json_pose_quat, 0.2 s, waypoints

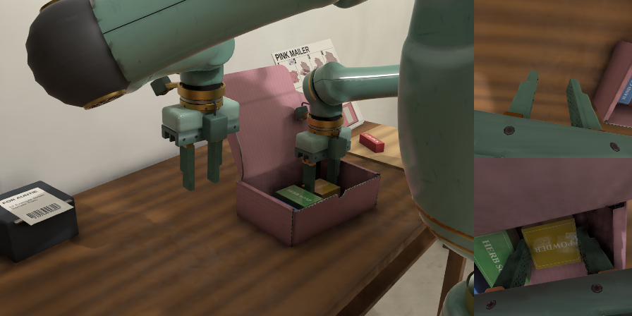R 399 35 24, 0 0 -100, 17 -99 0, 55. L 335 326 135, 4 2 -100, 17 -99 -1, 36. Base. Camera -317 619 463, 81 -44 -38, -48 -88 0
{"right": {"position": [0.399, 0.035, 0.024], "rotation": [0.000, -0.996, -0.086, 0.000], "gripper": 0.055}, "left": {"position": [0.335, 0.326, 0.135], "rotation": [0.006, -0.996, -0.084, -0.022], "gripper": 0.036}, "base": [0.000, 0.000, 0.000]}

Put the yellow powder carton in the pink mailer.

{"right": {"position": [0.400, 0.035, 0.021], "rotation": [0.001, -0.996, -0.090, -0.001], "gripper": 0.049}, "left": {"position": [0.336, 0.325, 0.135], "rotation": [0.005, -0.996, -0.085, -0.024]}}
